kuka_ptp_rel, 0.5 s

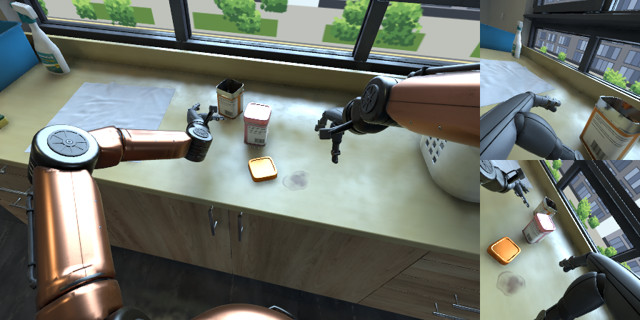R joints -40 22 -32 109 0 19 -13, 509 -81 1055, 0 1 -100, 94 34 0, 81, tips 12 -11 103, 19 89 104, 6 89 105, -8 34 55. L joints 40 64 43 93 14 -55 11, 698 268 926, 86 -33 -40, -36 -93 0, 81, tips 12 11 103, 20 -90 104, 5 -90 105, -8 -34 55. Torso joints 97. Camera 56 17 1482, 63 15 -76, 22 -97 0

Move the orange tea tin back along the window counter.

R: PTP_REL {A1 0.03, A2 0.04, A3 0.02, A4 0.03, A5 0.01, A6 -0.07, A7 -0.01}
L: PTP_REL {A1 6.11, A2 -11.96, A3 2.08, A4 12.88, A5 6.55, A6 0.32, A7 -1.89}
